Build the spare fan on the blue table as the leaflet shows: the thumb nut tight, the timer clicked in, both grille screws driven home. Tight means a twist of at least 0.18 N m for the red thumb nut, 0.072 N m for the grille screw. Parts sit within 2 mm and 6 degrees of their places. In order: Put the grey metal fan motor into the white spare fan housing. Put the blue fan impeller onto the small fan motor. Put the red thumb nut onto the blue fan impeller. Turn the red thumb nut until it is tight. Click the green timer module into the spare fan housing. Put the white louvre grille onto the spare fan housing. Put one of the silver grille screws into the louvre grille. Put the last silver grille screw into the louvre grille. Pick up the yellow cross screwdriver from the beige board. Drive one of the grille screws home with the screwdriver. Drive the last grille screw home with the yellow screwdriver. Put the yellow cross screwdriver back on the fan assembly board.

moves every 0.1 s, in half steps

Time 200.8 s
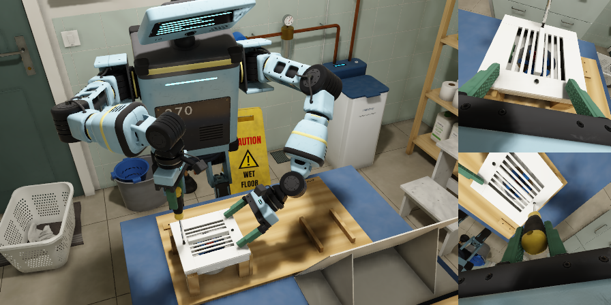C535 R465675444500600500473500404032e397634478 L497713452419552475470500596110e567635519

R499510497500520500500
hold
hold
R501510498500528500500
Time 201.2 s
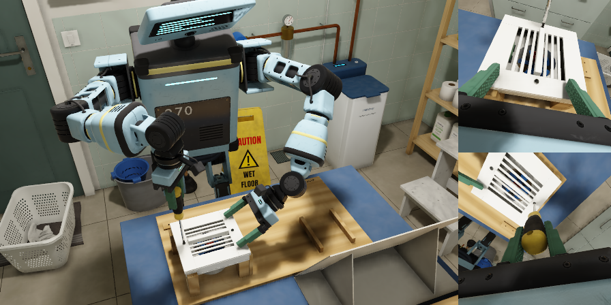C535 R465675444500600500467500406032e396634478 L497713452419552475470500596110e567635519

R501510498499556502500e500494500
R501510498501566503500e499492502
R501510498500564500500
R501510498500540500500
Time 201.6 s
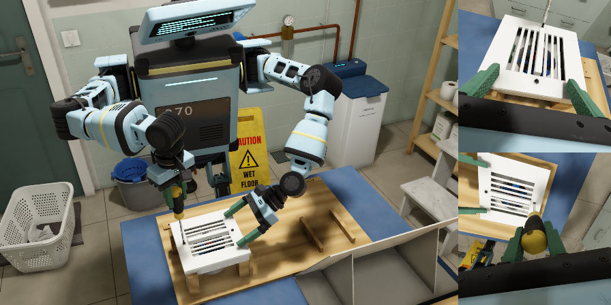C535 R465675444500600500429500430032e396632478 L497713452418552475470500596110e567635519

hold
hold
R502510496500538500500
R501510498502574501500
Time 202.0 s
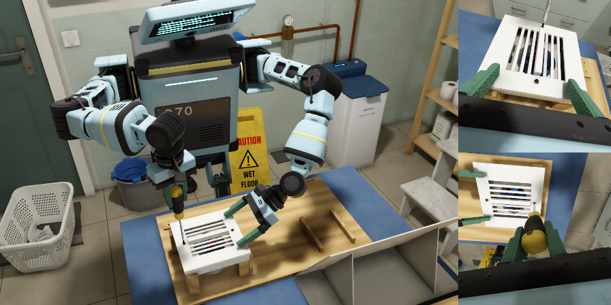C535 R465675444500600500415500447032e396632478 L497713452419552475470500596110e567635519

R501510498501588503500
R503510499499582502500
R501510498499550502500
R500510496500518500500
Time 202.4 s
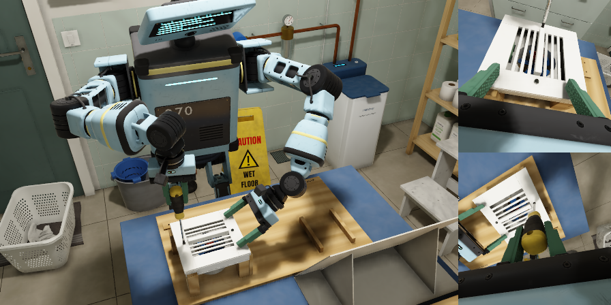C535 R466675445500600500400500490032e396631479 L497713452419552475470500596110e567635519

R500510496
hold
R501510498499506502500
R502510496499538502500
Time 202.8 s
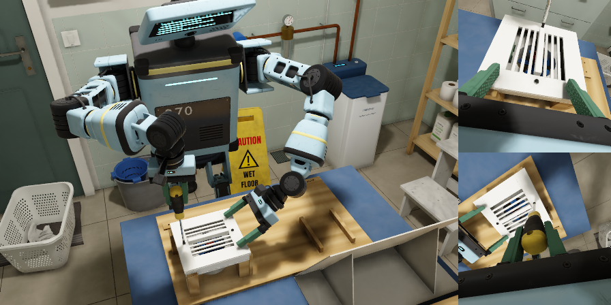C535 R466675445500600500400500496032e396631479 L497713452419552475470500596110e567635519

R502510496502570501500
R502510496502584501500
R502510496499580502500
R501510498499550502500
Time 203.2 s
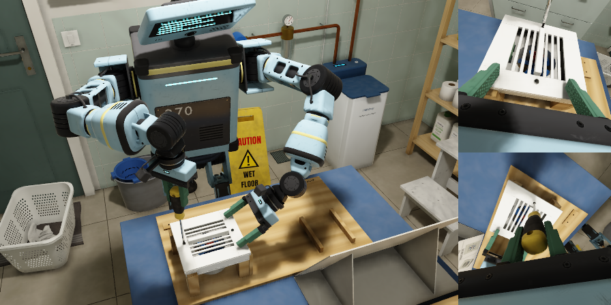C535 R466675444500600500414500551032e397631479 L497713452419552475470500596110e567635519

hold
hold
hold
R502510496500534500500e502494501
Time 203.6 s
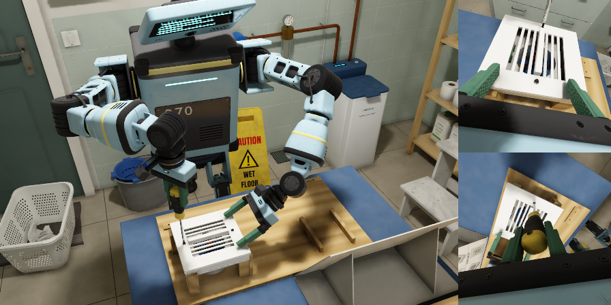C535 R466675445500600500415500553032e396630479 L497713452419552475470500596110e567635519

R502510496502568501500e504490502
R502510496502580501500
R502510496499574502500
R502510496499546502500
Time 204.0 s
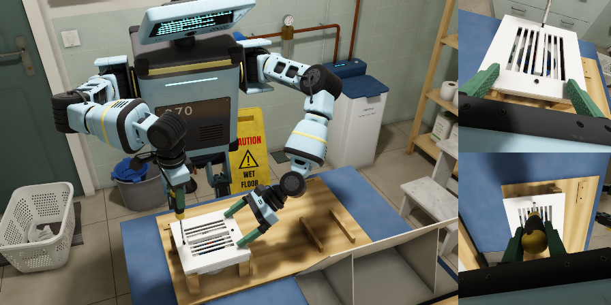C535 R466676444500600500454500589032e397628479 L497713452419552475470500596110e567635519

R502510496500518500500
hold
hold
R501498498
R501488498500492500500
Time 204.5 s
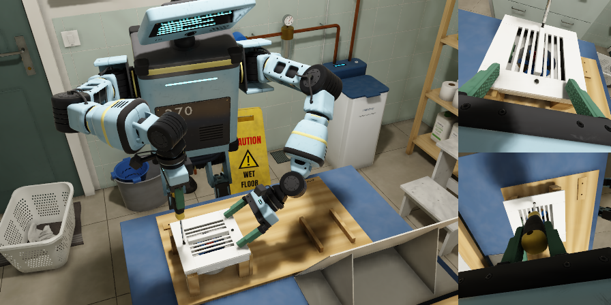C535 R466676444500600500461500592032e397628479 L497713452418552475470500596110e567635519

R499486497500452500500
R500494500500408500500
R500500500500388500500
R498500499500386500500
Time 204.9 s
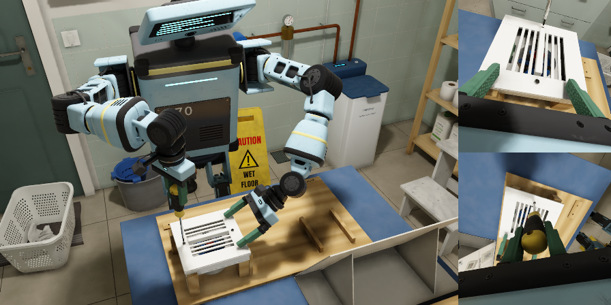C535 R466673444500600500417500556032e397629479 L497713452419552475470500596110e567634519

R496502498500384500500
R498502499501384498500
R498502499501384498500
R499502497499384497500
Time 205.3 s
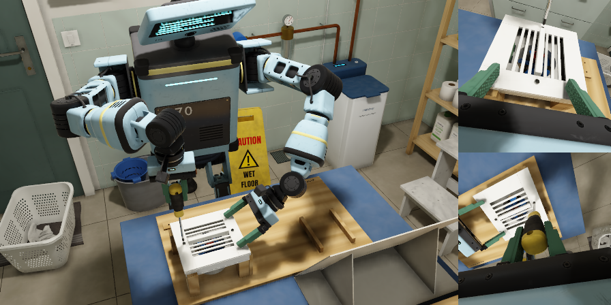C535 R465673444500600500404500473032e397631479 L497713452419552475470500596110e567634519

R499502497498384499500
R499500497500384500500
R500502496500384500500
R500502496501384498500
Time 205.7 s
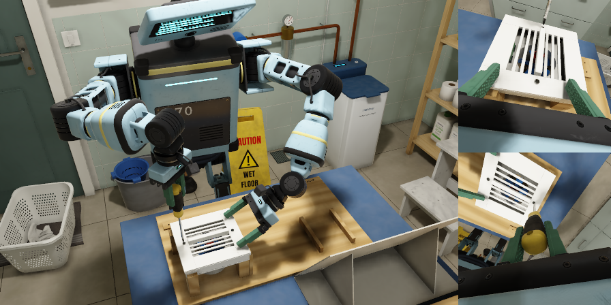C535 R465673444500600500460500409032e397633478 L497713452419552475470500596110e567634519

R502502496500384500500
R502500496500384500500
R502500496500386500500e503500499
R502502496501386498500
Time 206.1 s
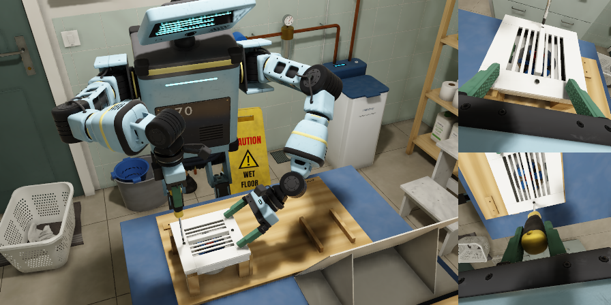C535 R465673443500600500534500406032e397634478 L497713452419552475470500596110e567634519

R501502498501384498500
R504500497500384500500
R504500497500384500500
R504502497500382500500
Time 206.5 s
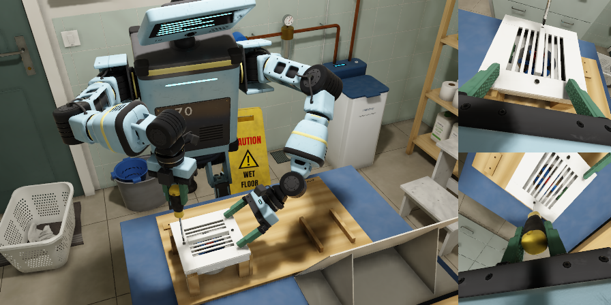C535 R466673443500600500597500477032e398635478 L497713452419552475470500596110e567634519

R503502499501384498500
R503504499501394498500
R503510499500434500500
R500514500500476500500
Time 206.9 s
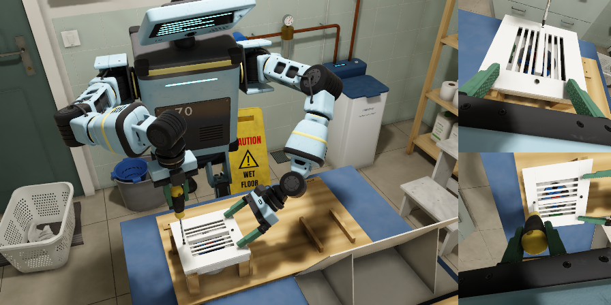C535 R466674443500600500590500544032e399637477 L497713452419552475470500596110e567634519

R500514500
R499510497
R501508498
hold
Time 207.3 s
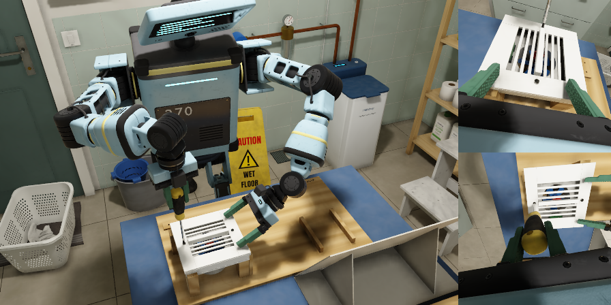C535 R466675443500600500587500549032e398638477 L497713452419552475470500596110e567635519

hold
R499508497500540500500
R499508497500578500500
R499508497500592500500e497494501
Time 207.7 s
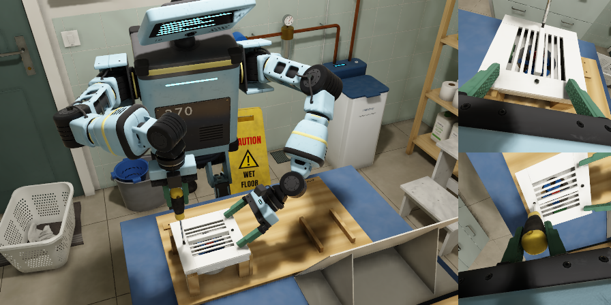C535 R466675443500600500599500514032e398638477 L497713452418552475470500596110e567635519

R499508497502588501500
R500508496502556501500
R499508497500520500500
hold
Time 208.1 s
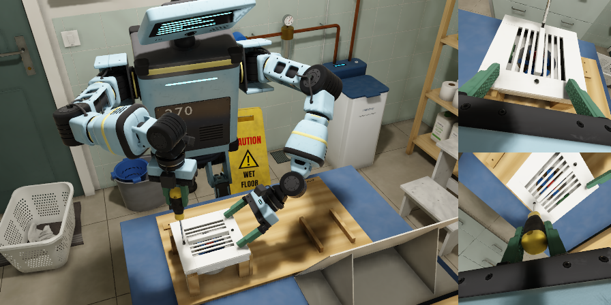C535 R466675443500600500598500481032e398636478 L497713452418552475470500596110e567635519

hold
R499508497500544500500
R499508497502588501500
R499508497502606501500
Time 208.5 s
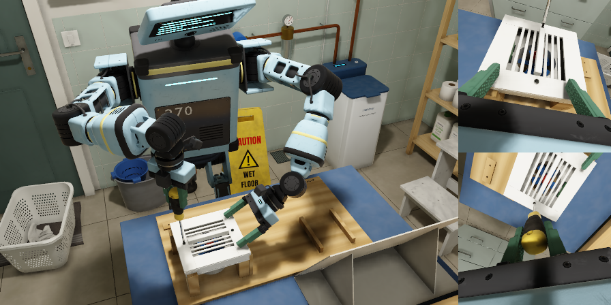C535 R466675443500600500582500443032e397636478 L497713452418552475470500596110e567635519

R500508500499600502500
R500508500499562502500
R499508497500522500500
hold
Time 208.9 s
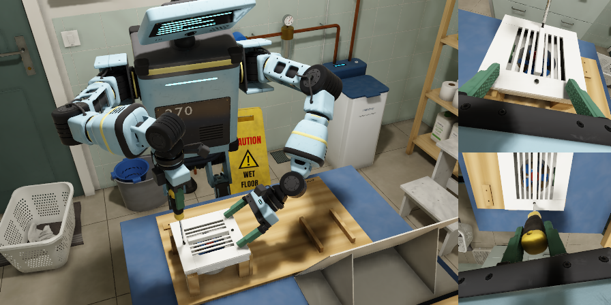C535 R465675444500600500556500417032e397636478 L497713452418552475470500596110e567635519

hold
R501508498500548500500
R501508498501594503500
R500508500501612503500
